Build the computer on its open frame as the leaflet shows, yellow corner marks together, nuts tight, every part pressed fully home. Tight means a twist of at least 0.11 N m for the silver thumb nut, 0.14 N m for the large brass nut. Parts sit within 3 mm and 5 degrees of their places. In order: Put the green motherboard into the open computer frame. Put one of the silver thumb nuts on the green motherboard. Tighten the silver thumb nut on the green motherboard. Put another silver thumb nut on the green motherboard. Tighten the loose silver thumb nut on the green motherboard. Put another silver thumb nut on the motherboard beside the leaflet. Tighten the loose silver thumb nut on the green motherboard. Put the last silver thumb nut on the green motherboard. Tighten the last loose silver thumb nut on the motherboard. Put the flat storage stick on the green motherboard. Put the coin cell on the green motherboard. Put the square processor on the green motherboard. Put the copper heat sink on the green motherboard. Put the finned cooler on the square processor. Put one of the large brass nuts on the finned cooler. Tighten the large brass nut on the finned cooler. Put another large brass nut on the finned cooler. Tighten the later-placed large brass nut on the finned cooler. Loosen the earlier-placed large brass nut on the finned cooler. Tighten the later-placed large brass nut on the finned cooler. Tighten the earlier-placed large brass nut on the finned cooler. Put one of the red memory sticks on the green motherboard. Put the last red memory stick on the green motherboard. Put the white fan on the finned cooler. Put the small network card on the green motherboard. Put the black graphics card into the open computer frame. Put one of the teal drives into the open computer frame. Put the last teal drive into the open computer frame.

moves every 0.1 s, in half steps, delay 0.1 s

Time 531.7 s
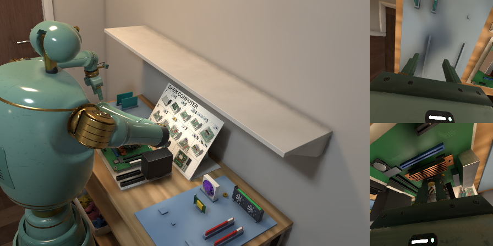C532 R458726557547587516464502593018e495676508 L412707625517598512560499420059e331664605

R500500500503530501500
R500500500503530501500
R498500501500524500500
R501500502500518500500
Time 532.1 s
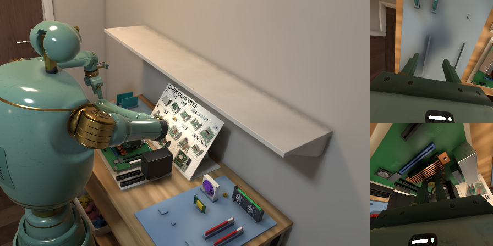C532 R458726557550587506484502599019e493672513 L412707625517598512560499420059e331664605

hold
hold
R499500503500502500514
R499500503500502500505
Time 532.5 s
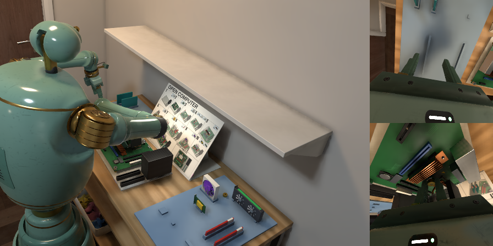C532 R458726557550587503490502599019e492670514 L412707625517598512560499420059e331664605

hold
hold
R501498497
hold
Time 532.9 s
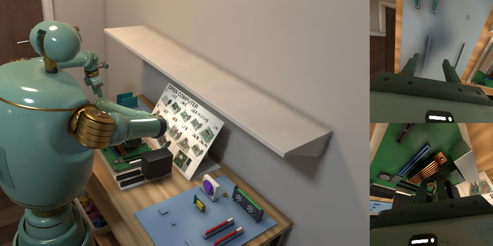C532 R458726558550587503490502599024e491670515 L412707625517598512560499420059e331664605

hold
R500494500500492500500
R500488500500484500500
R499484498502474499500e517488493
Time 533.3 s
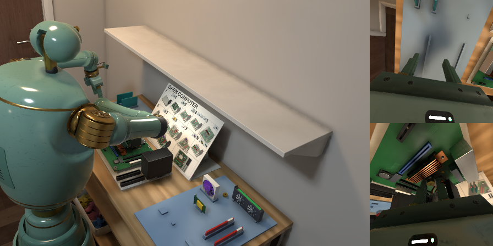C532 R458726558550587505486502599024e492670514 L412707625517598512560499420059e331664605

R499480498502466499500
R499478498500464500500
R500478500500466500500
R500482500500472500500
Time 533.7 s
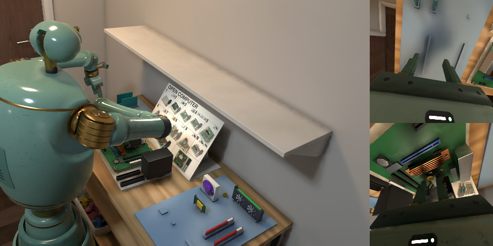C532 R457721557547587518462502593024e496668512 L412707625517598512560499420059e331664605

R499484498500480500504
R495474498500490500500
R490468496
R492478497
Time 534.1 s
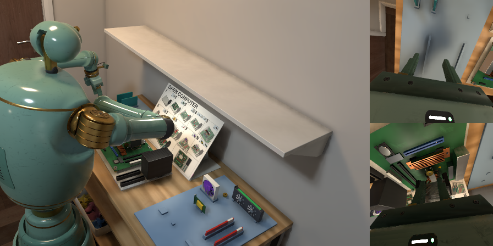C532 R457716557544587524451501587028e498667510 L413707625517598512560499420059e331664605

hold
hold
hold
hold
R507492491498504501500
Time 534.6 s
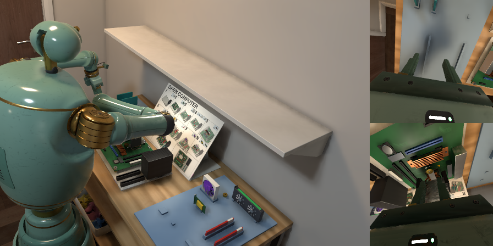C532 R456715557544587523451502587028e498664511 L412707625517598512560499420059e331664605

R514486481499510503500
R525480471500516504500
R533474463498522505500e531466481
R537472457497524503500
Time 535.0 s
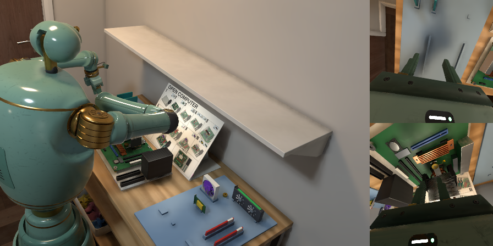C532 R460711552544588519459501591028e502660510 L412707625517598512560499420059e331664605

R536472455497526503500
R536472455498526505500
R537474457498526505500
R544480465497528503500e530476462
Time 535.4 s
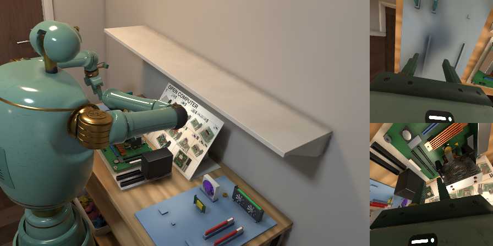C532 R469705543543590509477501597028e509651504 L412707625517598512560499420059e331664605

R550488474499530503500
R554494479500530504500
R554496479499530503500
R552494479501530502500
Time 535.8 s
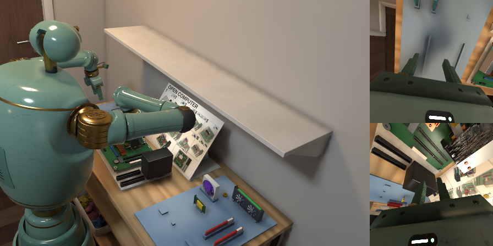C532 R480703537541591499499501600028e516647495 L412707625517598512560499420059e331664605

R550494480501530502500
R551494477499530503500
R551496477499530503500
R551494477501532502500
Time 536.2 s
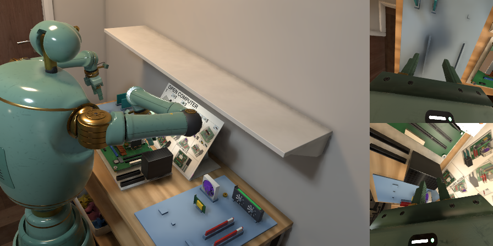C532 R492702533538592490522501598028e521644486 L412707625517598512560499420059e331664605

R551492477501530502500e515498455
R550492480501530504500
R550496480501530502500
R561498474501530502500
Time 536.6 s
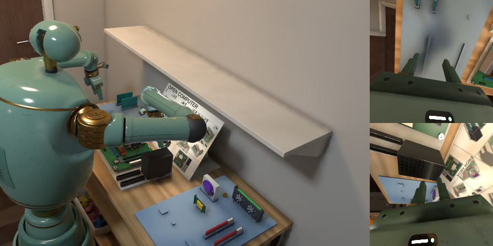C532 R503701528533593482544501590028e524643476 L412707625517598512560499420059e331664605

R571500467501530502500
R574502464501530502500
R575504466503530501500
R575506468502530499500
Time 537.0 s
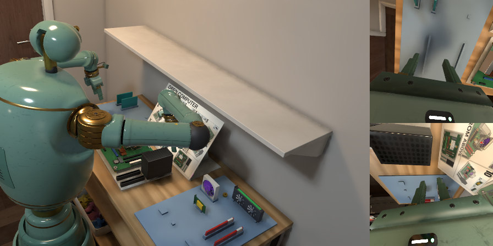C532 R519701521526593476564502577028e526643465 L413707625517598512560499420059e331664605

R577506467502530499500
R578504464503530501500
R578504463501530502500
R577506465500530500500
